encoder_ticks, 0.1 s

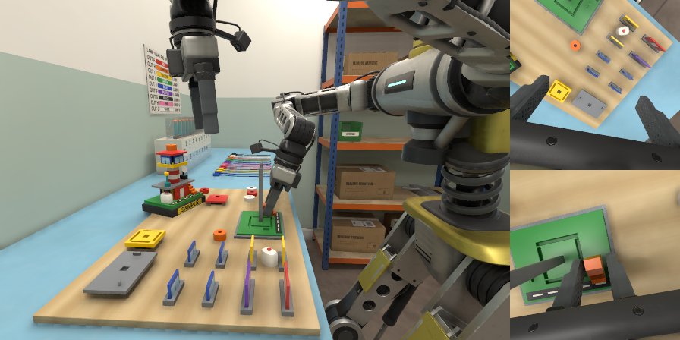R joints 83 28 -104 124 -126 82 101, 367 -61 39, 35 1 -94, 3 -100 0, 29. L joints 104 30 -86 84 -74 103 -99, 469 124 258, -7 -4 -100, -41 91 -1, 110. Torso joints 380. Base. Camera 349 543 274, 8 -97 -22, -100 -8 0
2987,2365,861,3464,614,2986,3191,29,3231,2388,1075,3004,1204,3219,923,110,380,0,0,2048

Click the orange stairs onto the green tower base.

2988,2365,861,3466,614,2987,3193,28,3239,2435,1071,3010,1231,3223,1032,110,380,0,0,2048
